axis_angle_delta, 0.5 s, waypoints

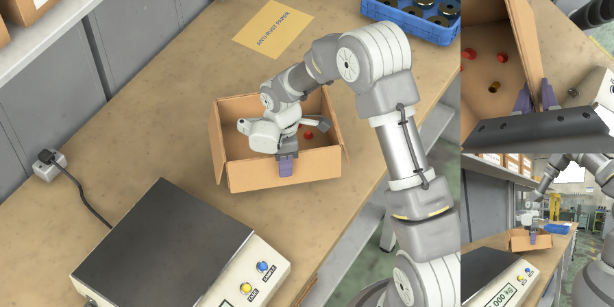R 466 162 104, -10 0 -100, -99 2 10, 21. Camera -464 341 1389, 61 -4 -79, -16 -98 -7

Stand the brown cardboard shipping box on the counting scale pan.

position: -2.4 2.1 6.4; rotation: 0.00 -0.05 1.00 10.3; gripper: 0.0
